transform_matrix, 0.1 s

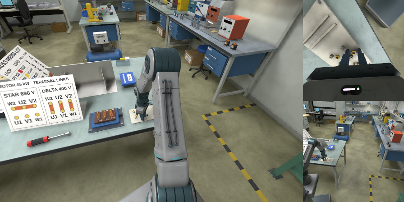R 539 -153 21, 0 0 -100, -67 75 0, 23. Base. Camera -5 108 722, 63 -38 -68, -51 -86 0
matrix: -0.745 -0.667 0.005 0.539 -0.667 0.745 -0.001 -0.153 -0.003 -0.004 -1.000 0.021; gripper: 0.023
base: 0.000 0.000 0.000

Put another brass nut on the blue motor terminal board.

matrix: -0.746 -0.666 0.004 0.539 -0.666 0.746 -0.001 -0.153 -0.003 -0.004 -1.000 0.021; gripper: 0.000
